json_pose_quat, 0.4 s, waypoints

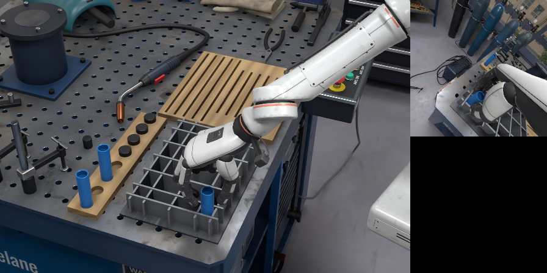R 465 428 98, 0 -1 -100, 86 51 -1, 40, tips 21 36 177, 34 97 178, 9 98 178, -14 58 88, -31 56 80. Base. Camera -189 1246 1129, 49 -60 -63, -78 -63 0
{"arm": {"position": [0.465, 0.428, 0.098], "rotation": [0.000, -0.496, -0.868, 0.005], "gripper": 0.040, "thumb": [0.021, 0.036, 0.177], "index": [0.034, 0.097, 0.178], "middle": [0.009, 0.098, 0.178], "ring": [-0.014, 0.058, 0.088], "little": [-0.031, 0.056, 0.080]}, "base": [0.000, 0.000, 0.000]}

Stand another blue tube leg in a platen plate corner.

{"arm": {"position": [0.476, 0.434, 0.162], "thumb": [0.021, 0.036, 0.176], "index": [0.033, 0.098, 0.178], "middle": [0.009, 0.097, 0.177], "ring": [-0.014, 0.057, 0.093], "little": [-0.030, 0.056, 0.085]}}
